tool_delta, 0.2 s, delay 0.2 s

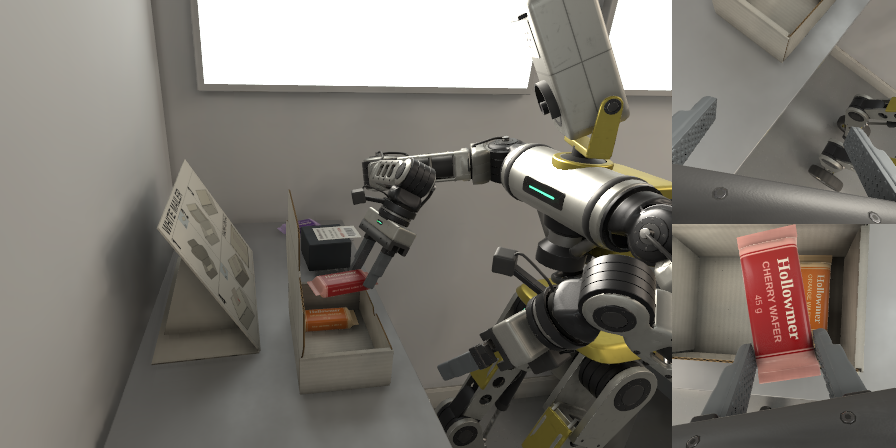R 65 423 753, -43 88 -20, -42 0 91, 49. L 202 384 481, -38 77 51, 81 0 59, 110. Base. Camera 551, 1 39 92, 100 -3 0

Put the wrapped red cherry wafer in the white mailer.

R522415511488498522492 L500500500500500500500 B500500500
